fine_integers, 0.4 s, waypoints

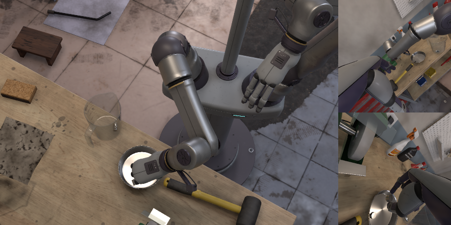R 532 -194 130, -25 -15 -96, 50 -87 0, 4, tips 17 30 136, 24 69 138, 5 32 84, -11 28 74. L 287 81 365, 0 0 -100, -89 45 0, 106, tips 17 12 136, 28 -115 137, 6 -116 138, -18 -116 134. Camera 938 -63 1419, -44 -7 -90, -21 98 2
53199,-19449,12989,29322,7810,-4386,440,1660,2965,13640,2407,6944,13805,550,3166,8375,-1092,2773,7418,28707,8122,36477,16529,-26708,2,10560,1656,1211,13575,2840,-11491,13726,550,-11560,13783,-1764,-11602,13378

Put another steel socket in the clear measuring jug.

47433,-25214,16732,29653,8275,-4225,0,1678,3735,13493,2308,6197,13555,550,3210,8067,-1098,2868,7149,28718,8129,36482,16539,-26709,0,10560,1654,1208,13576,2840,-11490,13726,550,-11557,13784,-1764,-11602,13378
